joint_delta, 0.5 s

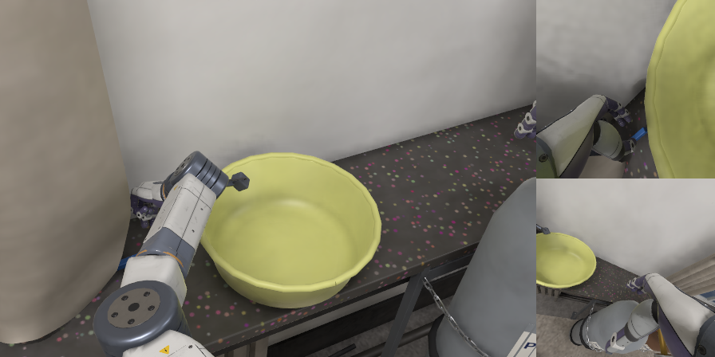R joints 110 43 -76 115 -101 97 -110, 502 -136 433, 0 0 -100, 100 0 0, 96, tips 15 -12 123, 21 106 124, 4 106 125, -13 107 122, -28 104 102. L joints 69 32 -76 50 36 -67 45, 731 398 83, -15 29 -94, -91 -40 3, 30, tips 15 -25 124, 24 -70 126, 6 -70 125, -10 -40 66, -21 -39 60. Torso joints 849. Base. Camera -10 330 919, 71 -14 -69, -13 -99 6

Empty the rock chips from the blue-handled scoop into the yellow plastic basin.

L464487502441480573501501t500500500i500500500m500500500r500500500l501500500 B500500500
